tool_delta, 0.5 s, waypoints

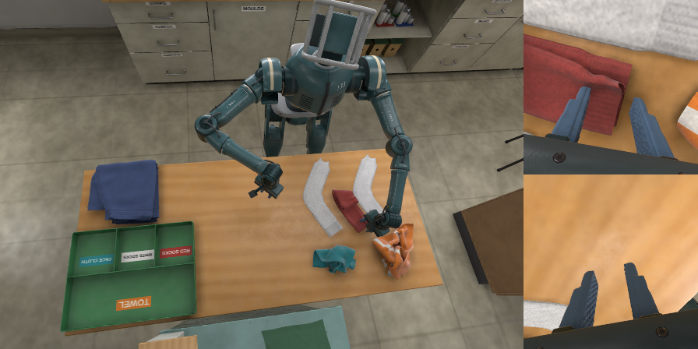R 114 1162 400, 0 100 0, -79 0 61, 30. L 593 1297 299, -7 99 11, 52 14 -84, 44. Base. Camera 1323, 7 92 38, 100 -8 0

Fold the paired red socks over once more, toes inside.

R500500500 L501497511 B500500500
